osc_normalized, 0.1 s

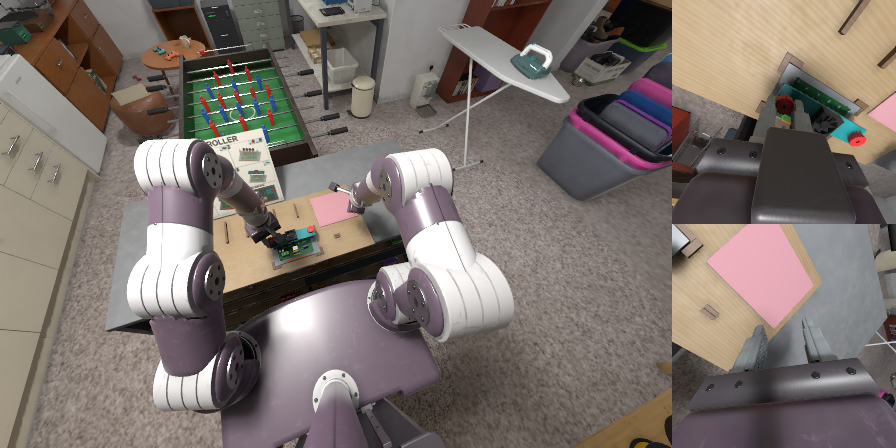R 445 -244 136, 49 -7 -87, 76 -46 47, 50. L 416 78 91, 0 0 -100, 33 -94 0, 24. Base. Camera 5 -24 808, 48 -17 -86, -33 -94 0

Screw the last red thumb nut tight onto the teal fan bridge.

[0.000, 0.000, 0.000, 0.000, 0.000, 0.000, -0.06, 0.004, 0.003, 0.000, 0.000, -0.001, -0.329, 1.00, 0.000, 0.000, 0.000]
